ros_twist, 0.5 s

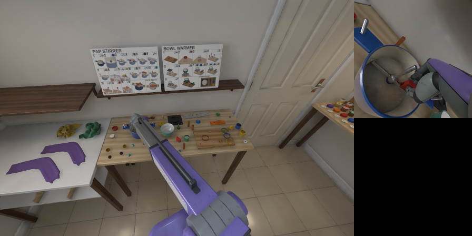R 844 48 63, -3 -17 -99, 95 -32 3, 9, tips 16 35 121, 24 59 122, 7 59 122, -8 28 64, -17 31 56. Base. Camera 31 136 892, 66 -31 -69, -43 -90 0

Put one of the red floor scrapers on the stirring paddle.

twist: {linear: {x: -0.001, y: 0.001, z: -0.007}, angular: {x: 0.00, y: 0.00, z: 0.01}}
gripper: {position: 0.000}
thumb: {thumb_x: 0.000, thumb_y: 0.000, thumb_z: 0.000}
index: {index_x: 0.000, index_y: 0.000, index_z: 0.000}
middle: {middle_x: 0.000, middle_y: 0.000, middle_z: 0.000}
ring: {ring_x: 0.000, ring_y: 0.000, ring_z: 0.000}
little: {little_x: 0.000, little_y: 0.000, little_z: 0.000}
cmd_vel: {linear: {x: 0.000, y: 0.000}, angular: {z: 0.000}}
